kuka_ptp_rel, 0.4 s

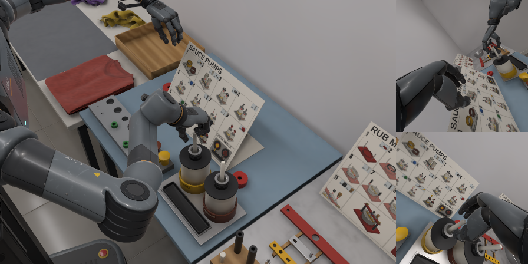R joints 58 55 -83 117 24 -60 80, 548 -49 1112, 4 1 -100, 97 25 4, 40, tips 16 18 123, 26 75 125, 6 75 125, -13 40 67. L joints 22 70 -16 92 119 -59 -58, 595 315 1203, 18 -32 -93, -46 81 -37, 34, tips 16 -21 124, 26 -72 125, 6 -72 125, -13 -40 66. Torso joints 899. Base. Camera 295 -784 1967, 23 63 -74, 94 -35 0

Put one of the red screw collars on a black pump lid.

R: PTP_REL {A1 2.19, A2 1.92, A3 2.05, A4 3.05, A5 4.04, A6 -2.16, A7 -1.37}
